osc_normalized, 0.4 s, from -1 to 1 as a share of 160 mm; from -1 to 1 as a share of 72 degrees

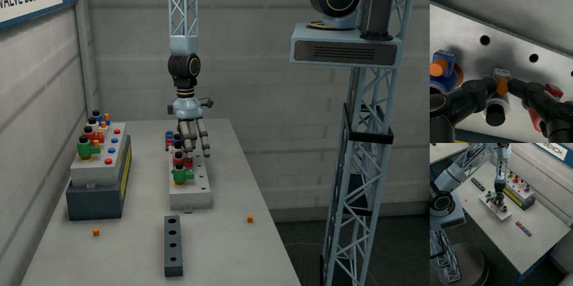R 502 196 120, -4 5 -100, -61 79 7, 10, tips 0 -17 175, 30 95 176, 0 16 178, -30 94 176. Base. Camera 123 1445 684, 20 -90 -39, -97 -23 1

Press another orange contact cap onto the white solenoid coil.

[-0.010, 0.020, 0.005, 0.000, 0.000, 0.000, 1.00, 0.000, 0.000, 0.000, 0.000, 0.000, 0.000, 0.000, 0.000, 0.000, 0.000, 0.000, 0.000, 0.000, 0.000, 0.000]
